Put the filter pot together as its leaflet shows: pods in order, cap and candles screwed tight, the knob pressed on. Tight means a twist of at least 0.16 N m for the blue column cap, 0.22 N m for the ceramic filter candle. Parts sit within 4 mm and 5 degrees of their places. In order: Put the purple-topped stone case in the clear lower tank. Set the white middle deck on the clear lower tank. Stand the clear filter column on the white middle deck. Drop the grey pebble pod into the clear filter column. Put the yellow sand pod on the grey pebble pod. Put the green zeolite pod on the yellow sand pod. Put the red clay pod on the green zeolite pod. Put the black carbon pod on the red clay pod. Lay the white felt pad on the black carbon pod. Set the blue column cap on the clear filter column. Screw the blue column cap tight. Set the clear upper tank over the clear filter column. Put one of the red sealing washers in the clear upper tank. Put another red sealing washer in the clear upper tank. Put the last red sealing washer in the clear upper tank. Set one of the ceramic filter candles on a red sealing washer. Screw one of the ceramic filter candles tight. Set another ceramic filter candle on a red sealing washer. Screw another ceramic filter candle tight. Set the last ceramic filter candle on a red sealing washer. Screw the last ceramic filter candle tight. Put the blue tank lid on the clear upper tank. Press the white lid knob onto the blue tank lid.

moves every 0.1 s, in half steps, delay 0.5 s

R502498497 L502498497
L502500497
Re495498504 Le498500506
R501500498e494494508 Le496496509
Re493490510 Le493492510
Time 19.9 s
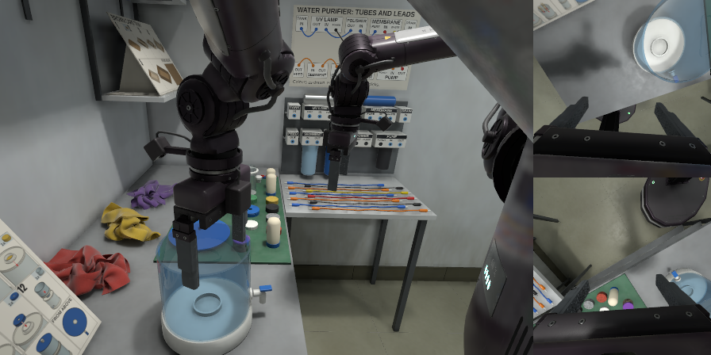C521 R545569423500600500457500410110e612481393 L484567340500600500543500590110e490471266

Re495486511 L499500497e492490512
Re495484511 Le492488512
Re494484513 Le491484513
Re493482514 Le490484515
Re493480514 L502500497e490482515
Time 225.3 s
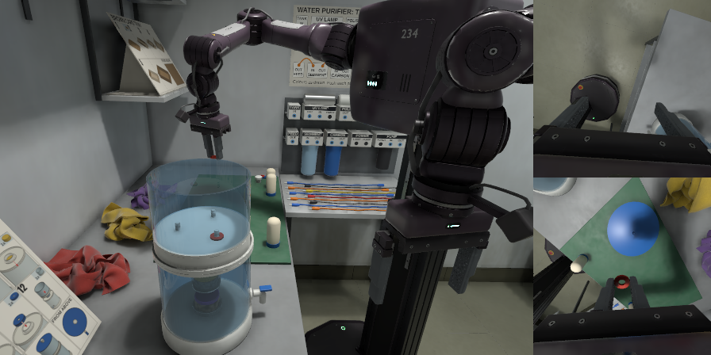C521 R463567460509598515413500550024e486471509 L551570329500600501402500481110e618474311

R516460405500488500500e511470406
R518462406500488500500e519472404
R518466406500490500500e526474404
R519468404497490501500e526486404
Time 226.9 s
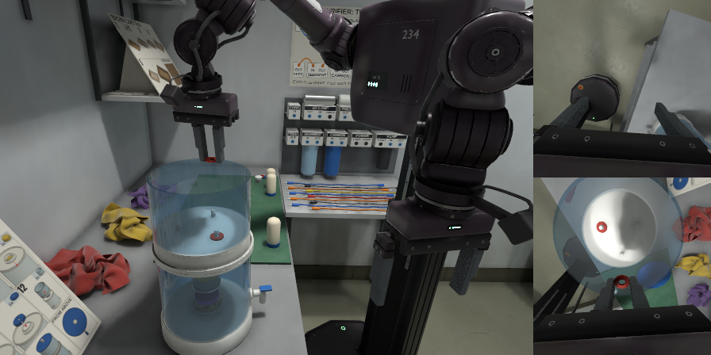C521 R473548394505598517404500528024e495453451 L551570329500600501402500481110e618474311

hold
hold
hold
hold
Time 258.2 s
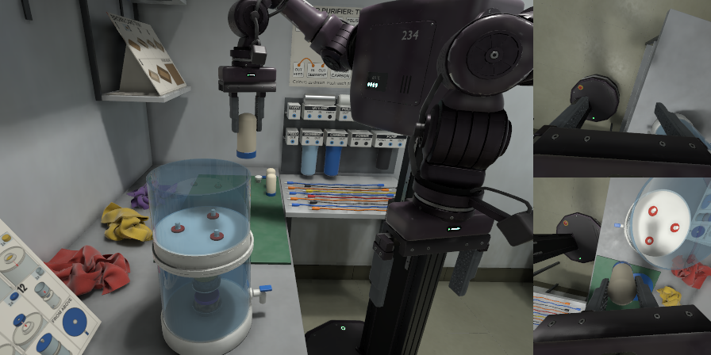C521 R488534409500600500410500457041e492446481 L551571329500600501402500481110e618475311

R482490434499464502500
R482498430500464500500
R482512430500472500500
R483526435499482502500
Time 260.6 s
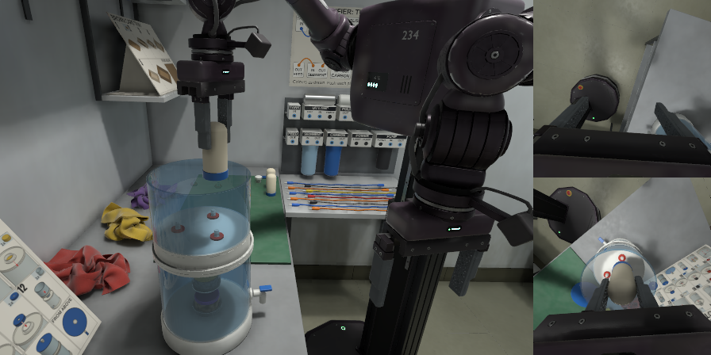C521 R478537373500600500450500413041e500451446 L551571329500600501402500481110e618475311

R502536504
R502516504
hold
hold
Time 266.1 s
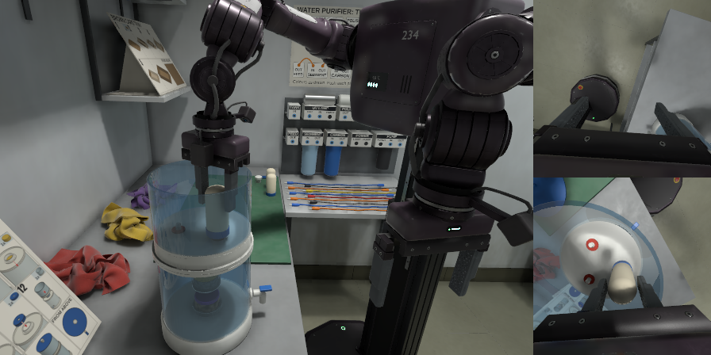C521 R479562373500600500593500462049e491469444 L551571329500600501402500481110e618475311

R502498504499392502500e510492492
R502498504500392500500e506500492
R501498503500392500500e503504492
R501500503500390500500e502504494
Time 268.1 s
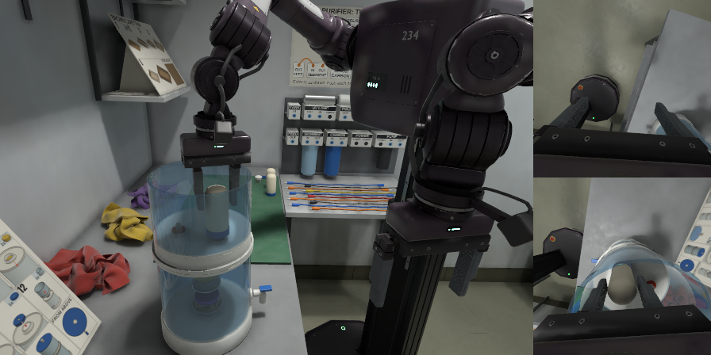C521 R479562373499600500416499445049e496461442 L551571329500600501402500481110e618475311

hold
R499498504500500500490
R499498504500500500490
R501498503500500500490
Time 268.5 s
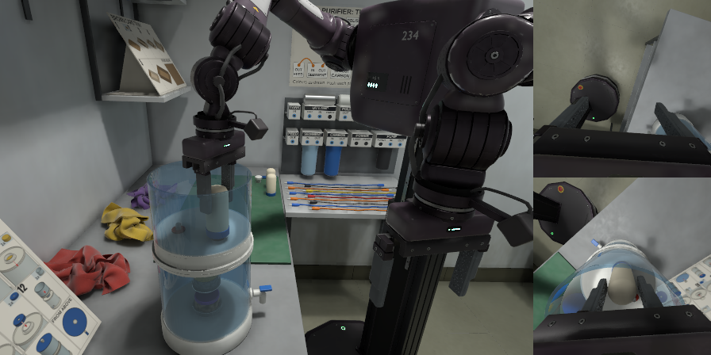C521 R479562373500600500450500413049e496461442 L551571329500600501402500481110e618475311

hold
hold
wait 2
R502500504500532500500
R502500504500568500500
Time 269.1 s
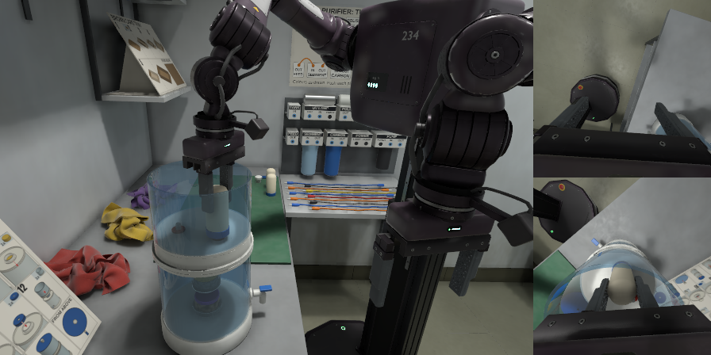C521 R479562373500600500451500413041e496461442 L551571329500600501402500481110e618475311

R501502506500590500500
R499504504500602500500
R502504504498608499500
R502504504498608499500
R501504503498608499500
R501504503498610499500e494520498
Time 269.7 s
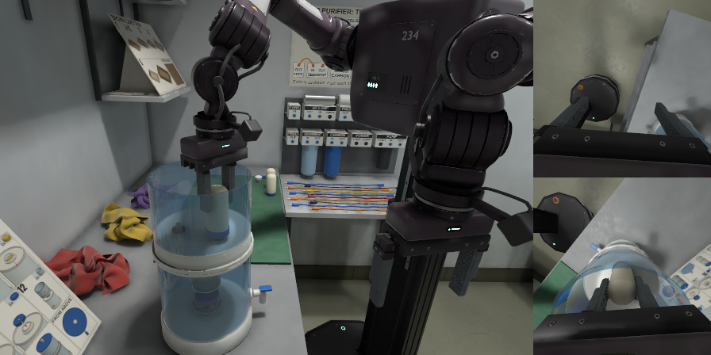C521 R479562373500600500424500435041e494464443 L551571329500600501402500481110e618475311

R502504504498608499500
R502504504498608499500e499508497
R502504504498608499500e503498495
R502504504497610501500e501504496
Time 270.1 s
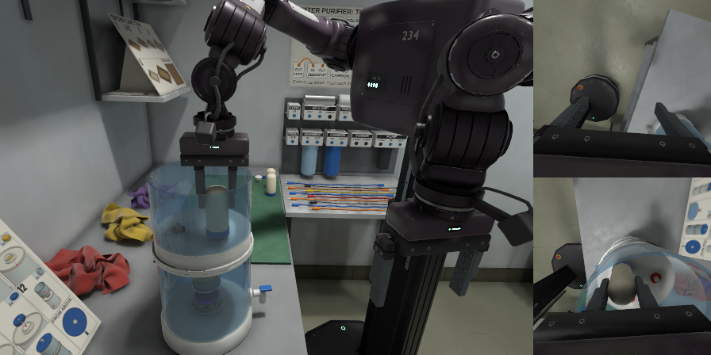C521 R479563373500600500401500510041e491471444 L551571329500600501402500481110e618475311

R502504504497610501500e499506497
R501504503497608501500e499506497
R501504503497608501500e499506497
R501504503497610501500e501506496
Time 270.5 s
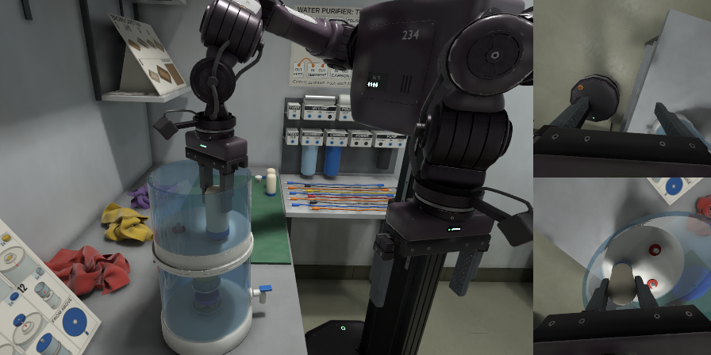C521 R478563373500600500441500581041e490471444 L551571329500600501402500481110e618475311

R501504503499608502500e501508496
R501504503499608502500e499508497
R501504503499610502500e502500497
R501504503499608502500e502502497
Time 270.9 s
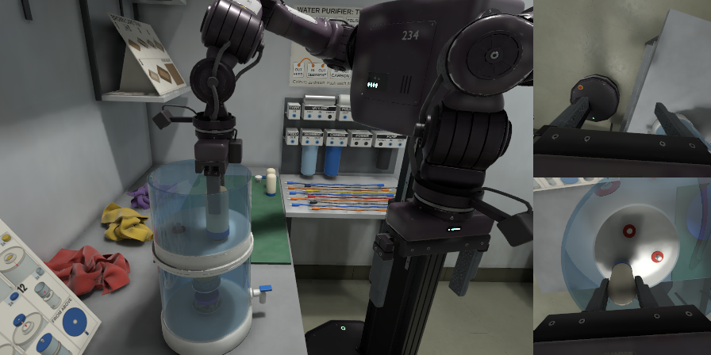C521 R478563373500600500520500598041e490472444 L551571329500600501402500481110e618475311

R501502503499608502500e501506496
R501500503499608502500e502500497
R501500503499596502500e503498495
R501498503499576502514e503500495
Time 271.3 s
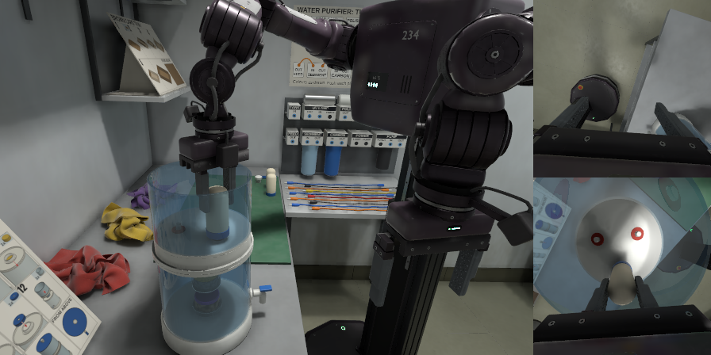C521 R479563373500600500586500551041e490472444 L551571329500600501402500481110e618475311

R501498503499544502508
hold
hold
hold
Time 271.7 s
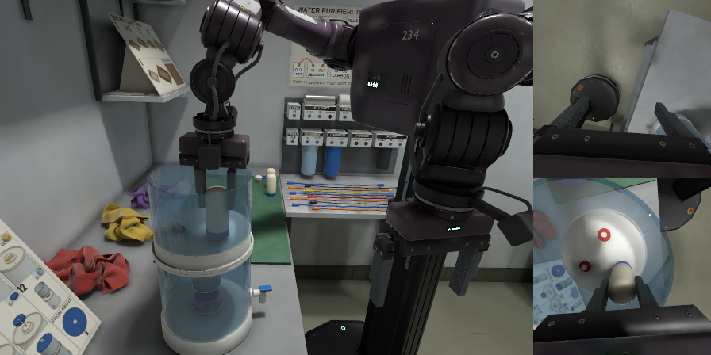C521 R479563373500600500596500472041e490472444 L551571329500600501402500481110e618475311

hold
hold
hold
R502498504500496500500
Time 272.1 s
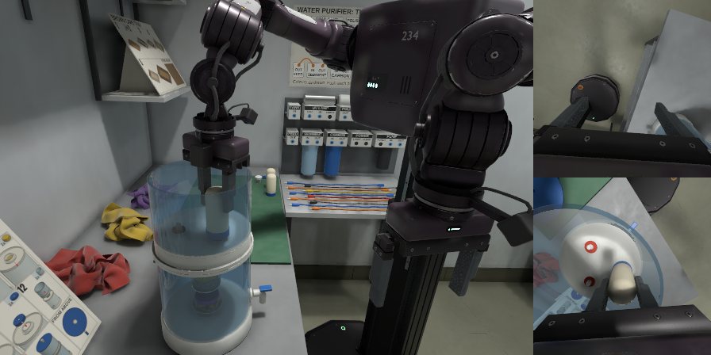C521 R479563373500600500585500447041e490472444 L551571329500600501402500481110e618475311

R502498504500468500500
R501500503500436500500
R499500504500412500500e515476488
R501498503499398502500
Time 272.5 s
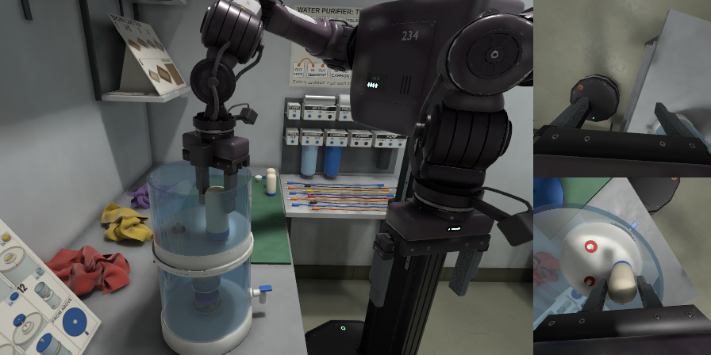C521 R479563373500600500585500447049e490472445 L551571329500600501402500481110e618475311

R502498504499394502500
R502498504500392500500
R499498504500390500500
R502498504500392500500
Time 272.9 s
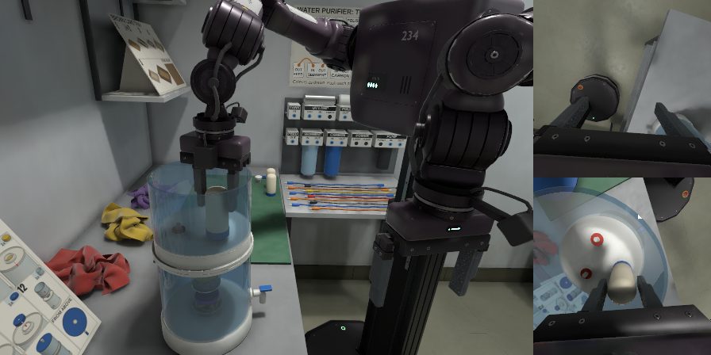C521 R478563373500600500599500488049e492468444 L551571329500600501402500481110e618475311

R502498504500392500500e508496491
R501498503499392502500e501504496
R502500504499392502500e498508496
R501500506500392500500e502504494
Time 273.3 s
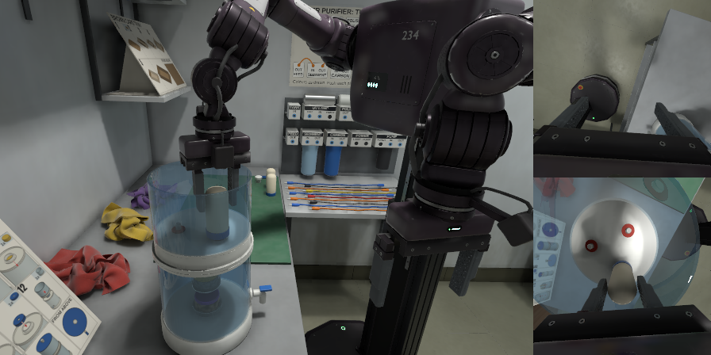C521 R478563373500600500576500565049e495463443 L551571329500600501402500481110e618475311

R499500504500392500500e504502493
R501498503499390502500e502504494
R502498504500390500500e500508493
R502498504500392500500e502504494
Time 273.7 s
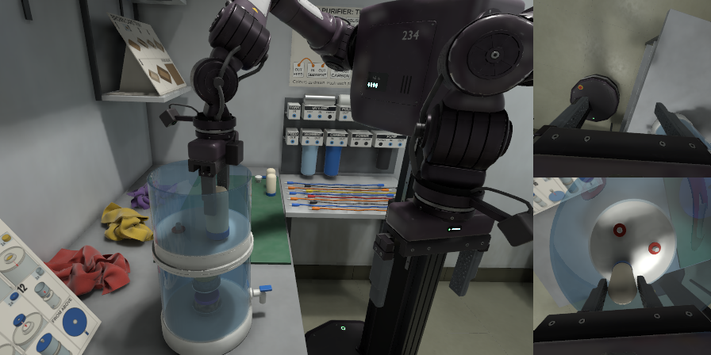C521 R479563373500600500503500600049e495462442 L551571329500600501402500481110e618475311

R501498503500392500500e504502493
R501498503500392500500e502506494
R502498504500390500500e501504496
R502500504499390502500e501504496
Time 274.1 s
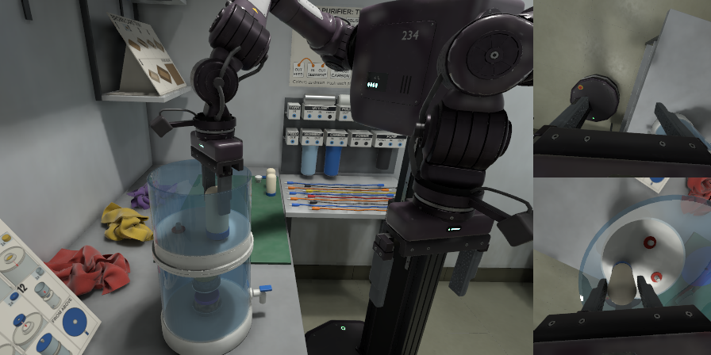C521 R478563373500600500428500569049e495462442 L551571329500600501402500481110e618475311

R501500503499392502500e503502495
R501498503500394500500e502506494
R502498504500406500500e502504494
R501500506500424500460e503502492
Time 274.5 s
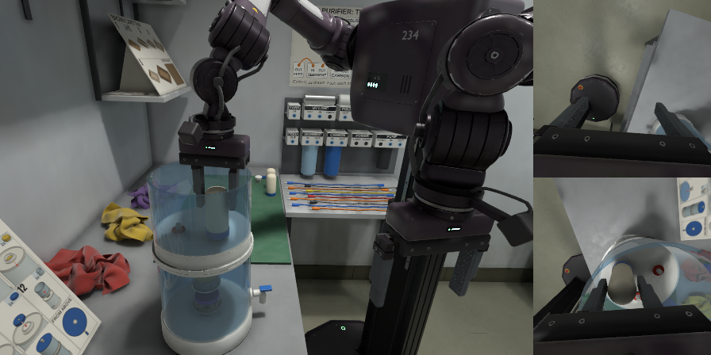C521 R479563373500600500400500493049e496461442 L551571329500600501402500481110e618475311

R499498504500456500460
R501498503500484500460
hold
hold
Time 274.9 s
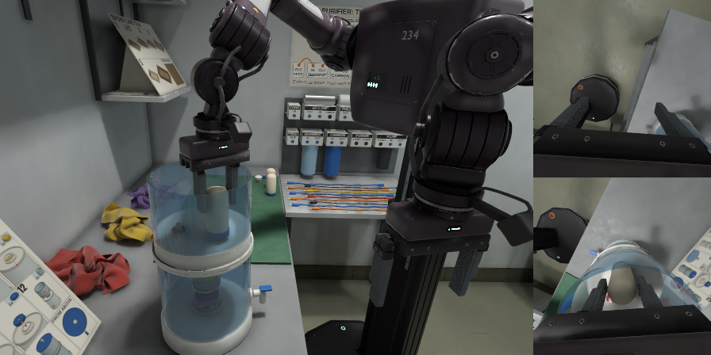C521 R479563373500600499434499425049e496461442 L551571329500600501402500481110e618475311

R502498504500500500460
hold
hold
hold
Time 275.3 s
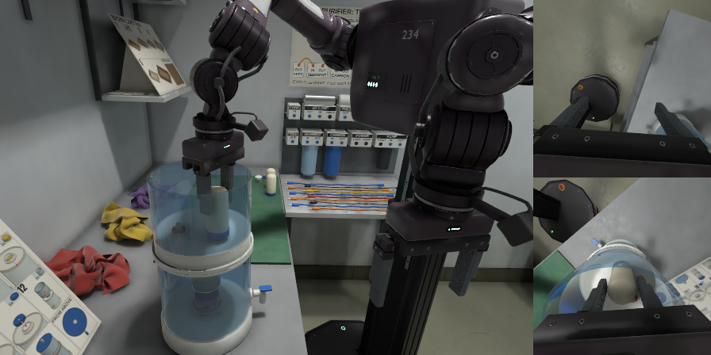C521 R478563373500600500451500413041e496461442 L551571329500600501402500481110e618475311

R502500504500534500500
R502500504500568500500
R502502504500590500500
R501502503500602500500
R501504503500608500500
R501504503498608499500
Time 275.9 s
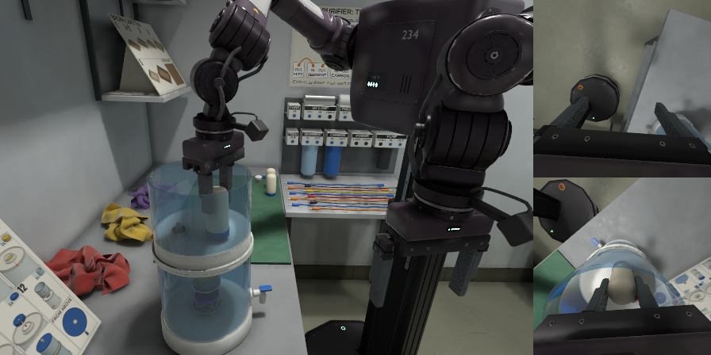C521 R478563373500600500448500415041e496461442 L551571329500600501402500481110e618475311

R501504503498608499500
R501504503498610499500
R501504503498610499500e497518498
R501504503498610499500e503500495
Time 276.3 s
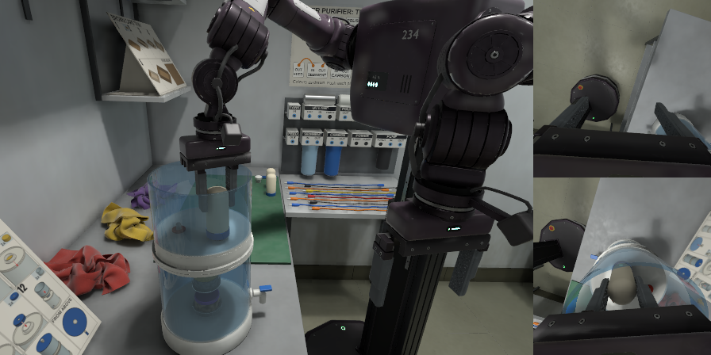C521 R479563373500600500405500469041e492467443 L551571329500600501402500481110e618475311

R501504503498608499500
R501504503498608499500e499508497
R501504503497610501500e503498495
R501504503497610501500e499504497
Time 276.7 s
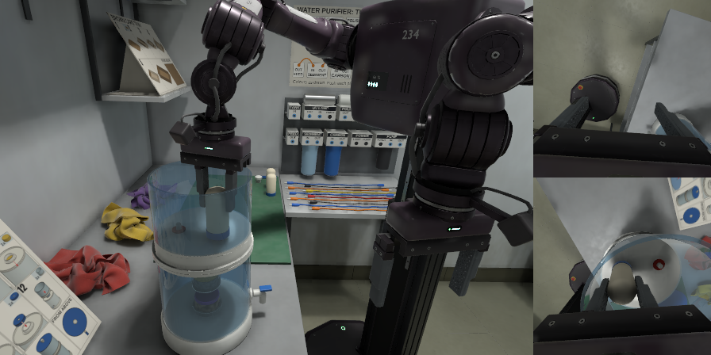C521 R479563373500600500413500550041e490472444 L551571329500600501402500481110e618475311

R501504503497608501500e498510496
R499504504499608502500e502502497
R499504504499610502500e502502497
R499504504499610502500e499506497
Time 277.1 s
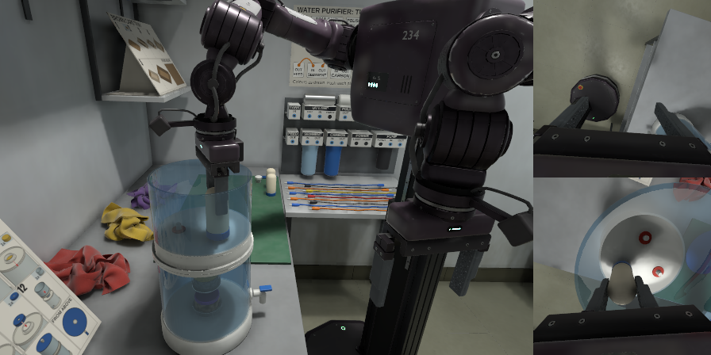C521 R479563373500600500479500598041e490472444 L551571329500600501402500481110e618475311

R499504504499608502500e502504494
R499502504499608502500e502506494
R499502504499610502500e502506494
R499500504499608502500e503498495
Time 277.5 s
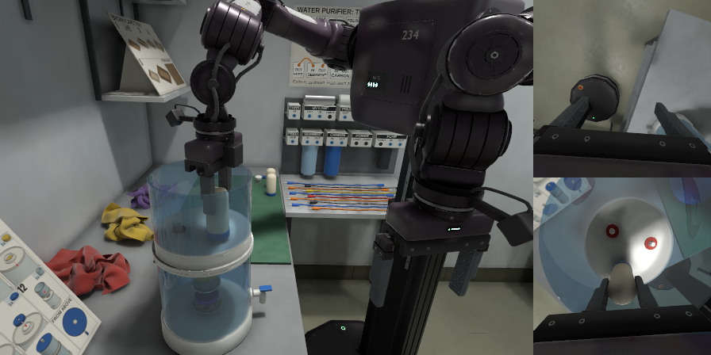C521 R479563373500600500558500581041e490472444 L551571329500600501402500481110e618475311

R499500504499594502500
R499498504499576502514e504498493
R501498503499546502508
hold
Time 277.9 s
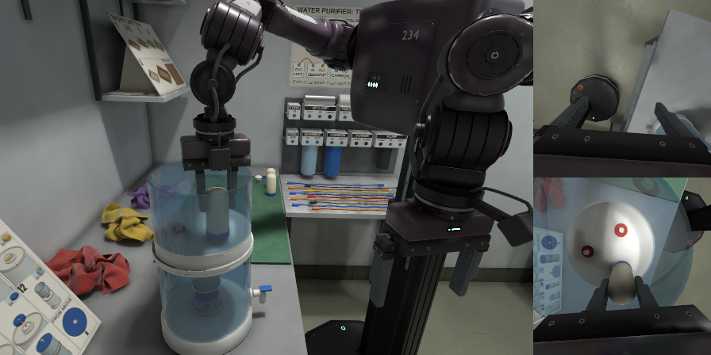C521 R479563373500600500599500512041e490473444 L551571329500600501402500481110e618475311

hold
hold
hold
R501498506500494500500
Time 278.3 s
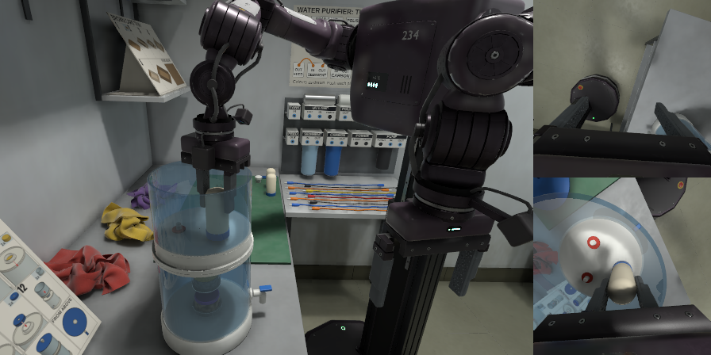C521 R479564373500600500586500449041e490472444 L551571329500600501402500481110e618475311

R501498506500468500500
R502500504500436500500e511482491
R502500504500412500500
R501498503500398500500
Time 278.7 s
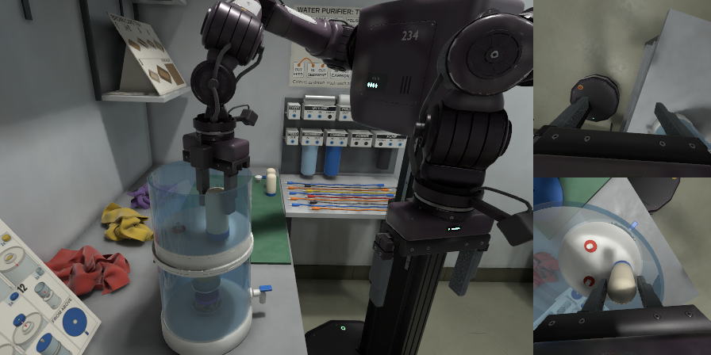C521 R479563373500600500585500447049e490472444 L551571329500600501402500481110e618475311

R502498501500392500500
R501498503499392502500e521472487
R499498504499392502500e517478490
R501498506500390500500e511490491
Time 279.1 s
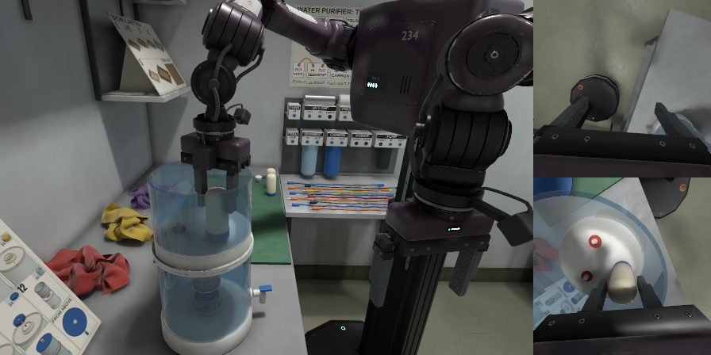C521 R479564373500600500598500478049e492468444 L551571329500600501402500481110e618475311

R502498504500392500500e504500493
R501498503499392502500e501506496
R501500503500392500500e501508496
R502498504500392500500e502504494
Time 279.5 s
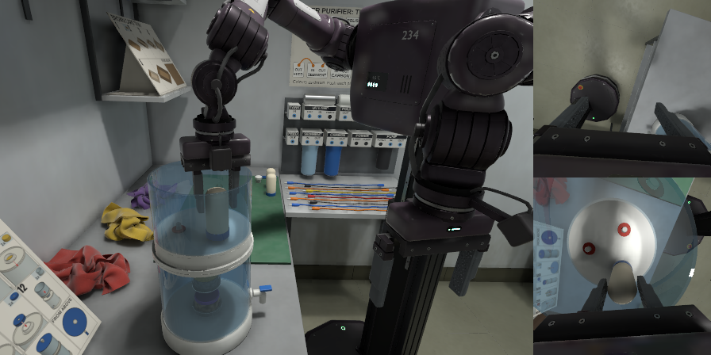C521 R478564373500600500583500556049e495463442 L551571329500600501402500481110e618475311

R502498504500390500500e501504496
R501498503499392502500e502504494
R501500503499392502500e502502497
R499498504500392500500e502504494
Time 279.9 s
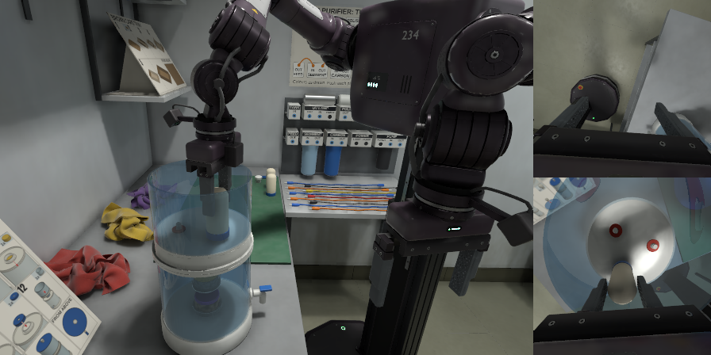C521 R478564373500600500514500599049e495462442 L551571329500600501402500481110e618475311

R501498506500390500500e500508493
R502498504500390500500e502506494
R501498503500392500500e504502493
R501498503499392502500e503504492
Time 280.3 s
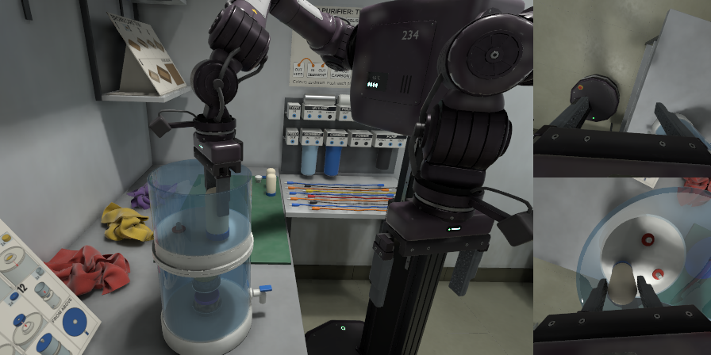C521 R479563373500600500436500577049e495462442 L551571329500600501402500481110e618475311

R502500504499392502500e502504494
R502500504500394500500e502504494
R501498503500406500500e502504494
R502498504500422500460e500508493
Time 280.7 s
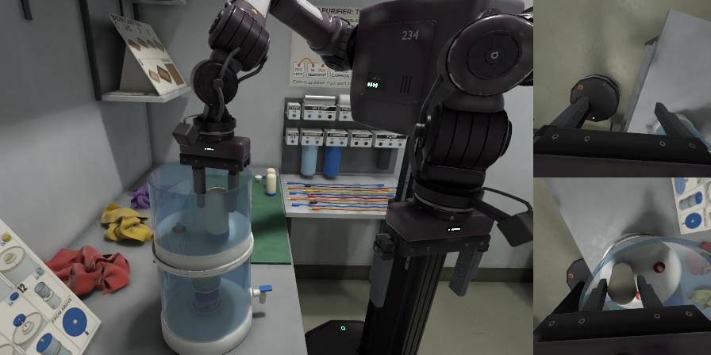C521 R478563373500600500400500504049e496462442 L551571329500600501402500481110e618475311

R502500504500454500460
R501500503500486500460
hold
R501498506500500500460
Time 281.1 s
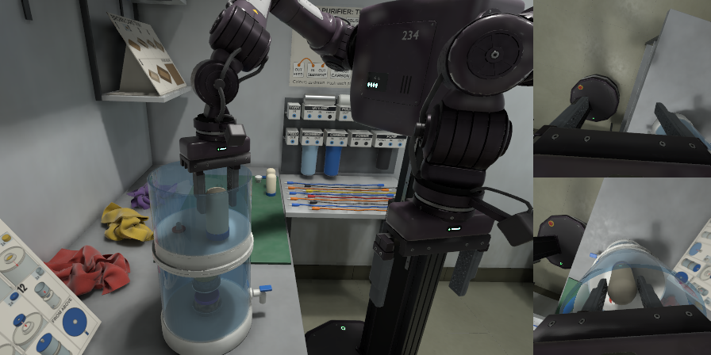C521 R478563373500600500428499430049e496462442 L551571329500600501402500481110e618475311

R501498506500500500490
R501498503500500500490
R501498503500500500490
hold
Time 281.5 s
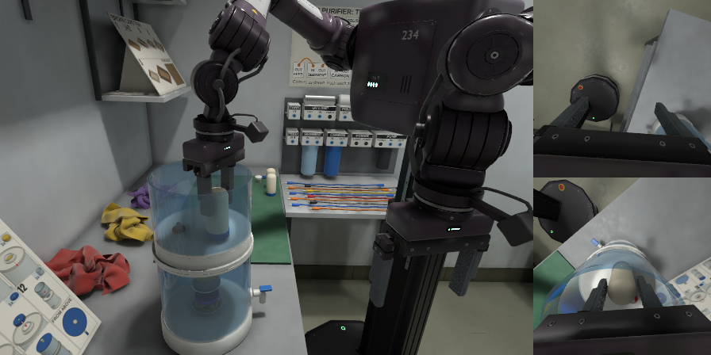C521 R479564373500600500450500413041e496462442 L551571329500600501402500481110e618475311

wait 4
R501498506500534500500
R502500504500568500500
R501502503500590500500
R501502503500604500500
R502504504500610500500
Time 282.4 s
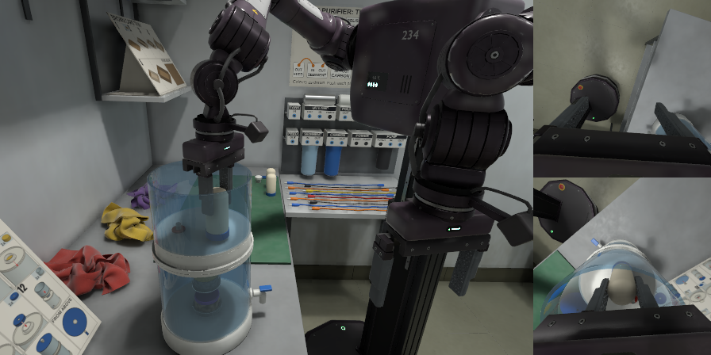C521 R479564373500600500451500413041e496462442 L551571329500600501402500481110e618475311

R502504504500612500500
R502504504498610499500
R502504504498610499500e496516499
R502504504500610500500
